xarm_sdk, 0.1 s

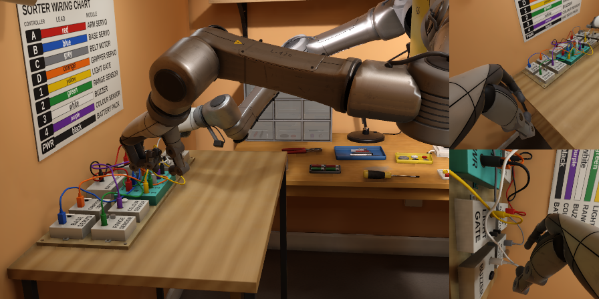R 803 -239 106, 48 -71 -51, 87 46 17, 22, tips 15 24 123, 17 77 124, 7 47 80, -11 43 71. L 601 487 244, -11 -33 -94, -94 34 0, 10, tips 17 -32 122, 18 -70 124, 7 -46 80, -11 -43 72. Base. Camera 335 1351 545, 18 -94 -28, -98 -17 -4
right.set_servo_cartesian([802.9, -238.7, 106.1, 161.4, 57.4, 102.2])
right.set_gripper_position(178)
right.move_thumb(15.3, 24.2, 122.6)
right.move_index(16.9, 77.2, 123.9)
right.move_middle(6.8, 47.2, 80.4)
right.move_ring(-10.8, 43.2, 71.2)
left.set_servo_cartesian([600.9, 487.1, 243.6, -179.8, -20.2, -110.0])
left.set_gripper_position(84)
left.move_thumb(16.6, -32.0, 122.0)
left.move_index(17.8, -70.2, 123.5)
left.move_middle(6.8, -46.5, 79.8)
left.move_ring(-10.9, -43.5, 71.6)
base.move(0.0, 0.0, 0.0)

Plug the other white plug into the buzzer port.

right.set_servo_cartesian([777.3, -215.0, 137.2, 153.2, 48.0, 100.4])
right.set_gripper_position(155)
right.move_thumb(15.6, 26.1, 122.3)
right.move_index(16.7, 76.1, 123.9)
right.move_middle(6.9, 47.5, 79.8)
right.move_ring(-10.8, 43.5, 70.8)
left.set_servo_cartesian([600.9, 486.6, 243.4, -179.8, -20.0, -109.9])
left.set_gripper_position(82)
left.move_thumb(16.7, -32.4, 121.7)
left.move_index(17.8, -69.2, 123.2)
left.move_middle(6.7, -46.6, 80.1)
left.move_ring(-10.9, -43.6, 71.8)
base.move(0.0, -0.1, 0.0)
